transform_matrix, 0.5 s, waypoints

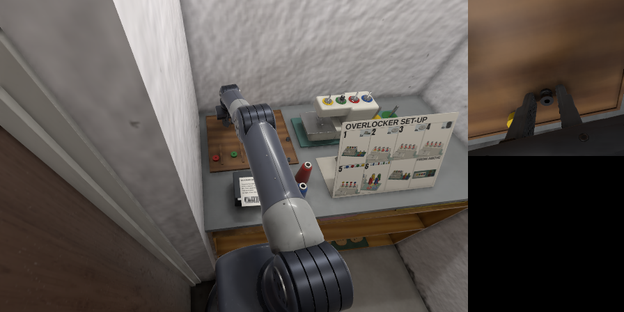R 789 74 23, 28 2 -96, -7 100 0, 28. Base. Head -7 54. Camera 15 145 817, 58 -7 -81, -13 -99 0
matrix: -0.958 -0.067 0.277 0.789 -0.063 0.998 0.022 0.074 -0.278 0.004 -0.961 0.023; gripper: 0.028
base: 0.000 0.000 0.000
head: -0.127 0.942

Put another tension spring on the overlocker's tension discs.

matrix: -0.959 -0.067 0.277 0.790 -0.064 0.998 0.022 0.074 -0.278 0.004 -0.961 0.023; gripper: 0.000
head: -0.126 0.941
